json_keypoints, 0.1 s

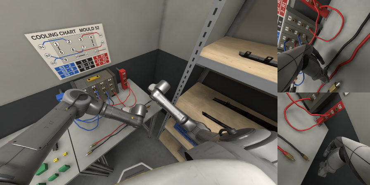R 616 -329 106, 11 -33 -94, 94 34 -1, 10, tips 17 32 122, 18 69 123, 7 47 80, -11 44 71. L 520 -37 21, -10 40 -91, -95 -30 -3, 8, tips 17 -33 123, 18 -69 124, 7 -47 80, -11 -43 72. Base. Camera 132 -28 715, 65 -22 -73, -32 -95 0
{"right": {"points": [602.3, -289.4, 218.7, 602.1, -334.2, 106.3, 630.1, -324.0, 106.2], "thumb": [16.6, 32.2, 122.3], "index": [18.0, 69.3, 123.5], "middle": [7.2, 47.0, 80.2], "ring": [-10.6, 43.5, 71.2]}, "left": {"points": [531.2, -84.2, 130.1, 506.2, -40.9, 20.1, 533.3, -32.3, 21.0], "thumb": [16.7, -32.9, 122.5], "index": [18.5, -68.5, 123.8], "middle": [6.8, -46.6, 80.3], "ring": [-10.5, -43.4, 71.7]}, "base": [0.0, 0.0, 0.000]}

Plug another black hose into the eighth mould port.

{"right": {"points": [602.3, -289.4, 218.6, 602.2, -334.1, 106.3, 630.0, -324.0, 106.1], "thumb": [16.7, 31.7, 122.2], "index": [17.8, 69.4, 123.1], "middle": [7.1, 47.1, 80.4], "ring": [-10.7, 43.4, 71.9]}, "left": {"points": [532.1, -83.9, 125.1, 506.6, -40.7, 15.2, 533.6, -31.9, 16.0], "thumb": [17.0, -32.9, 122.6], "middle": [6.0, -46.8, 80.1], "ring": [-10.5, -44.1, 71.2]}, "base": [-0.1, 0.1, 0.000]}
